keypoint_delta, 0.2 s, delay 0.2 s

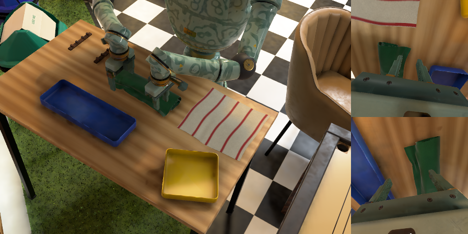R -125 1044 1084, 4 100 5, 56 -7 83, 98. L 24 1042 972, 6 100 8, -64 10 -76, 38. Base. Camera 1127, 5 75 65, 100 -7 0

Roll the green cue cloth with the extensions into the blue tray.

R577485515496495495491505488 L567483496474498502510505473 B500500500
